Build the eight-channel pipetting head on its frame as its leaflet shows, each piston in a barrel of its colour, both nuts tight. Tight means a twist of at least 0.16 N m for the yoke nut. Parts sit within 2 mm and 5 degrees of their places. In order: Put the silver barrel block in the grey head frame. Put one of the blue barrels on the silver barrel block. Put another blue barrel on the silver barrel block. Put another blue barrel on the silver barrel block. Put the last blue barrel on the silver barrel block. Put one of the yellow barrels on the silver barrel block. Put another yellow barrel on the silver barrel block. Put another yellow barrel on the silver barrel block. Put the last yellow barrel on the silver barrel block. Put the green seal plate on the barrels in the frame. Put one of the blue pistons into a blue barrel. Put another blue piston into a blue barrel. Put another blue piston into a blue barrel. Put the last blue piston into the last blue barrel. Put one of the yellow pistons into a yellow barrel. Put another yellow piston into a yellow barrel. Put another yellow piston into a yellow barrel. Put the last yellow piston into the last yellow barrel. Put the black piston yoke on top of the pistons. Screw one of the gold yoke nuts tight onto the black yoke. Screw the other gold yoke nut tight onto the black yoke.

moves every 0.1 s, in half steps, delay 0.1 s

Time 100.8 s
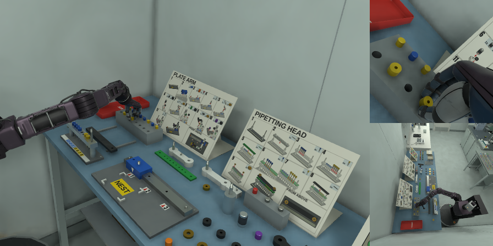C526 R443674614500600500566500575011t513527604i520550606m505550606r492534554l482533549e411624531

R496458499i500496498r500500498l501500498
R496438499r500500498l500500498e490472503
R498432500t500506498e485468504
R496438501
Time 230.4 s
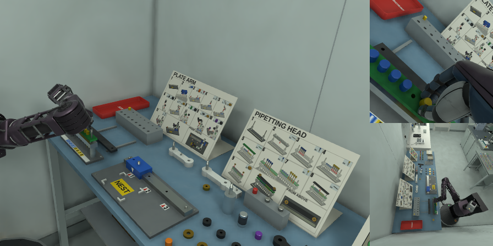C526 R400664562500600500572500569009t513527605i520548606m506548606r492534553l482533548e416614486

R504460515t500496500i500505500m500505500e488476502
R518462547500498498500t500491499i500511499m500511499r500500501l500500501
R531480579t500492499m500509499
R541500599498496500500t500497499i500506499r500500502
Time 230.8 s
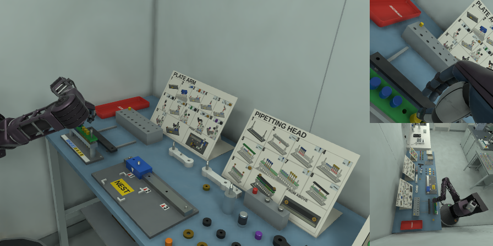C526 R404658571500600500572500570025t513519605i520556606m506557605r492534554l482533548e414608492

R542510603500496500500t500501500l500500501e499484581
R542512603e496488582
R542512601502498498500e500506583
R544512603502496498500e504522585
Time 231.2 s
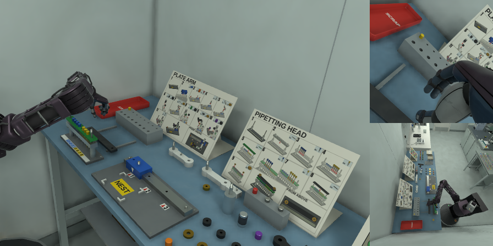C526 R412659588500600499571501571026t513520604i520558605m506559605r492534555l482533549e414605505

R544514601
R542514603502496498500
R540514601
R542512603502496498500
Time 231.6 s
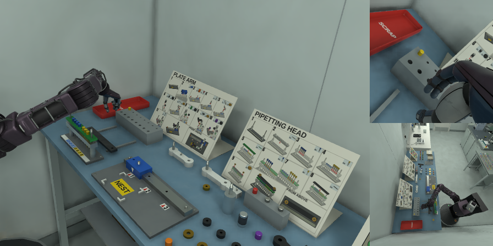C526 R421662609500600499569501573025t513520605i520558605m506559605r492534555l482533549e414609523

R542512603e474532595
R544514603500496498500e464540600
R541514599
R536524588502498498500
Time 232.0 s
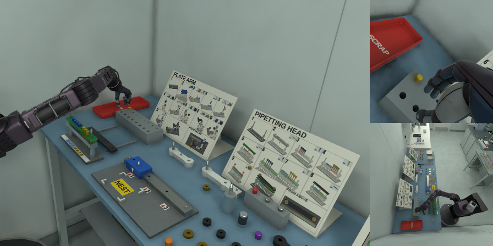C526 R430665630500600499567501574025t513520605i520558605m506559605r492534555l482533549e408616542

R528534571502498498500
R516544541
R506542515
R500526502l500500501
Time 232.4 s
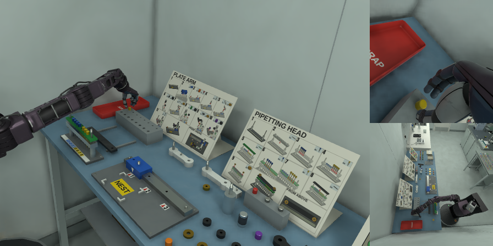C526 R435672642500600499566501575025t513520605i520558605m506559605r492534555l482533549e400628559

hold
hold
hold
hold
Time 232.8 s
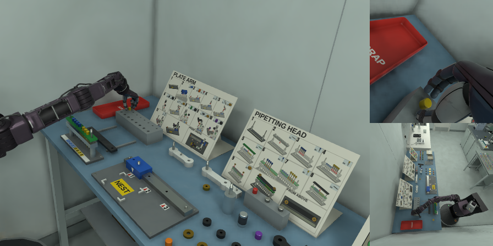C526 R435674642500600500566500575025t513520605i520558605m506559605r492534555l482533550e400630559

hold
hold
R498498498
hold
R496498497
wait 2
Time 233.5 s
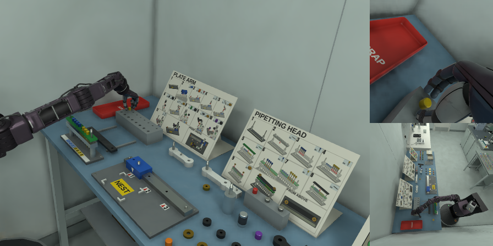C526 R435674642500600500566500575025t513520605i520558605m506559605r492534555l482533550e400630559

hold
Rt500505500i500496500m500496500
hold
Rt500505500m500496500
Rt500504500i500496500m500496500
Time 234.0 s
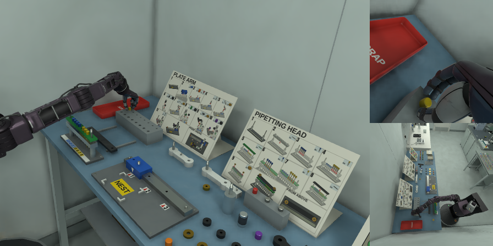C526 R435674642500600500566500575018t513524605i520555605m506555605r492534555l482533550e400630559

Rt500504500i500496500m500496500
Rt500504500i500496500m500496500
Rt500505500i500496500m500495500
Rt500505500i500496500m500495500
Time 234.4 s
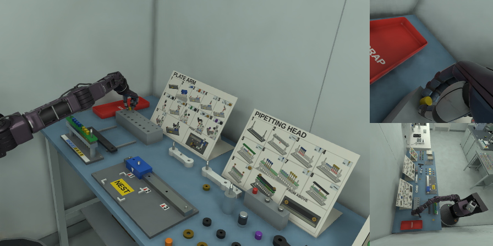C526 R435674642500600500566500575010t513528605i520551605m506551605r492534555l482533550e400630559

Rt499500500i500495500m499500500
Rt500504498i499499499m500499499l501500499
R498488500i499500499r499500499l501500498
R498468500t501507498i499500499m500497499r499500498
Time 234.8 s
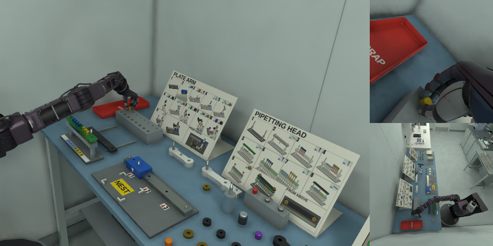C526 R435674642500600499566500575008t513529604i520549605m505550605r492534555l482533550e400630559

R493446495t500505499i500498500
R484434488
R473440478e510450469
R462464468e521448454
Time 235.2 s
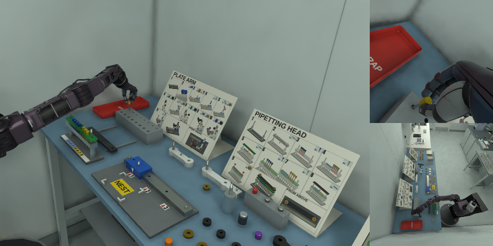C526 R434664640500600500566500575008t513529605i520550606m505550605r491534554l482533548e400626558

R464486469
R478496483
hold
R496500501
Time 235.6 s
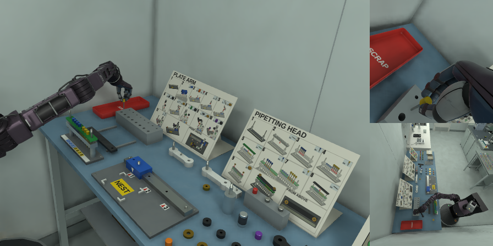C526 R428661636501600500566500575008t513529605i520549606m505550605r491534554l482533548e403618551

hold
R495498493
R486492474
R475486448500502500500
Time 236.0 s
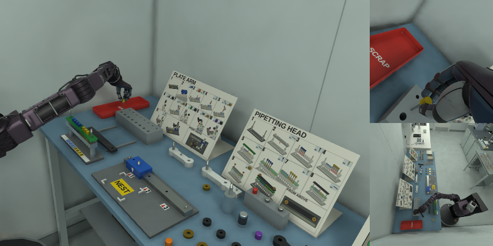C526 R428661635500600499566500575008t513529605i520549606m505550605r491534554l482533548e403618550

R463478418500506500500
R454474399500506500500e528450405
R449472390500506502500e522452400
R447472389500506502500e516460403
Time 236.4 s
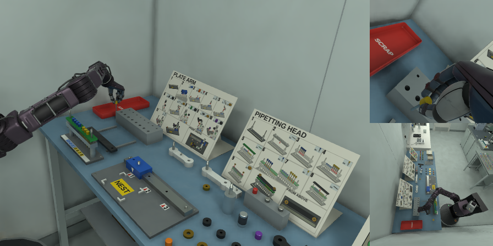C526 R421657619501600500568499573008t513529605i520549606m505550605r491534554l482533548e409610536

R447472389498506502500e513470405
R447472389498506502500e509478408
R449472392498506502500e505484410
R449474390498508500500e502490411
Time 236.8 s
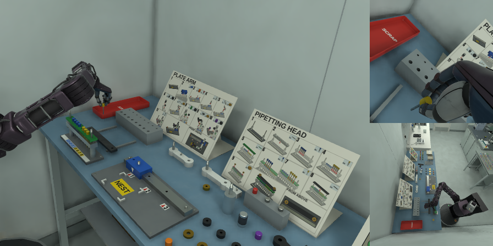C526 R409651594500600501572499570008t513529605i521549606m505550605r491534554l482533548e412603512

R449474390e498492411
R449474392498506502500e486486411
R453488401498506502500e485492421
R458504413498506502500e493504434
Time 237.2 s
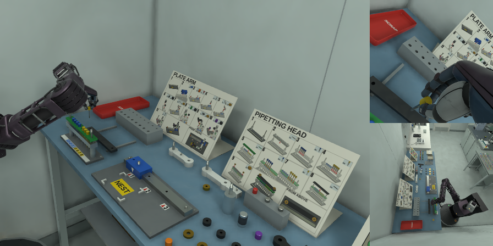C526 R401647575500600501574499567008t513529605i521549606m505550605r491534554l482533548e411601498

R475526448
R489540480
R496532499
hold
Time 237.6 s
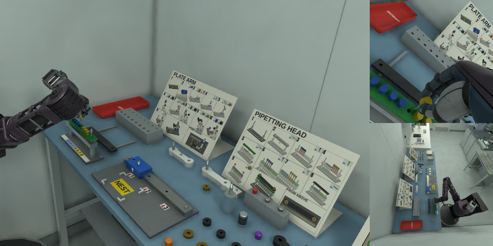C526 R396652566500600501576500565008t513529605i521549606m505550605r491534554l482533548e411603490

R498500500498500500500
hold
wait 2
R500500502
R499500504
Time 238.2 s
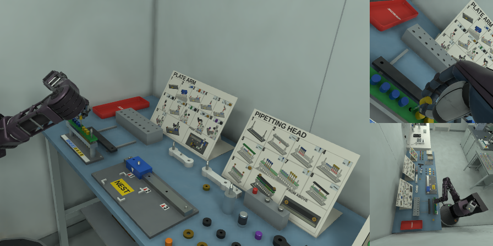C526 R396653566500600500576500565008t513529605i521549606m505550605r491534554l482533548e411603490

hold
R500500502
hold
hold
hold
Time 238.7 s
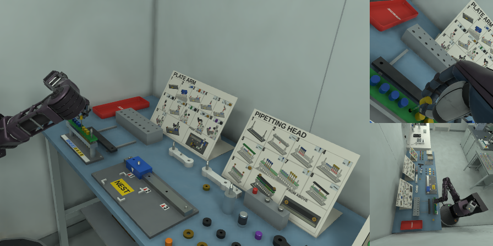C526 R397653566500600500576500565008t513529605i521549606m505550605r491534554l482533548e411603490

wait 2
R498506500
R498512500
R498510502
hold
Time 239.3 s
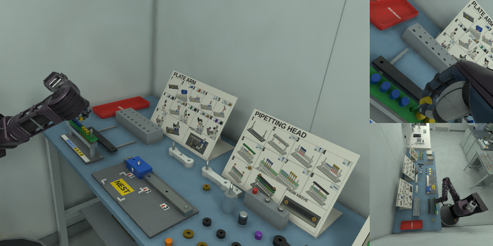C526 R397655566500600500576500565008t513529605i521549606m505550605r491534554l482533548e412604491

hold
hold
R498502500
R498506500
R498510500
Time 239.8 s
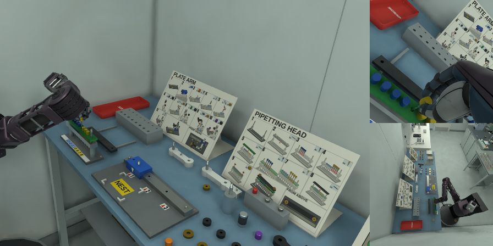C526 R397655566500600500576500565008t513529605i521549606m505550605r491534554l482533548e412604491

R498510500
R498506502
R498502502
hold
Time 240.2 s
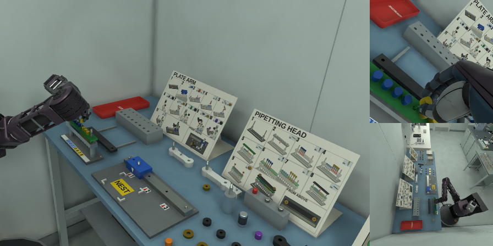C526 R397657566500600500576500565008t513529605i521549606m505550605r491534554l482533548e412605491

hold
R498516500
R496532499
R496538499
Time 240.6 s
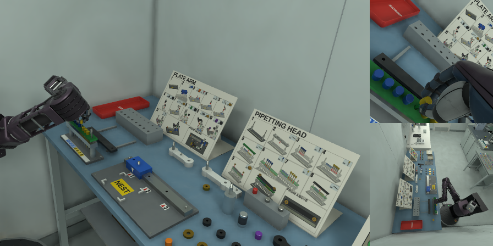C526 R396659566500600500576500565008t513529605i521549606m505550605r491534554l482533548e413605491

R498530500
R498518500
hold
hold
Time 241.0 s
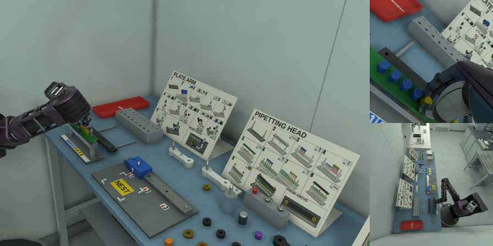C526 R396664566500600500576500565008t513529605i520549606m505550605r491534554l482533548e414607493

hold
Rt501502500m500499500
R500498502t500501500i500500501m500499500
R503478507t500498500i500502500m500502500e491488493
R512458516t500496500i500505500m500505500
R533464539t500490499i500511499m500511499r500500501
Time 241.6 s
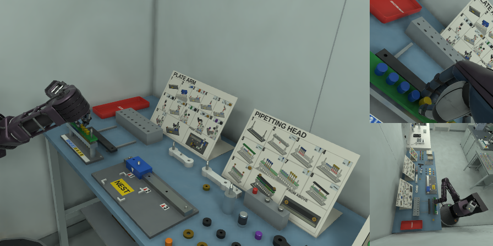C526 R397662566499600500576501565010t513527605i521550606m505550605r491534554l482533548e414606493

R554490562t500481499i500517500m500517500l500500501
R559536567t500485499
R551570556t500491500m500508500r500500501l500500501
R537576540t500498500l500500501
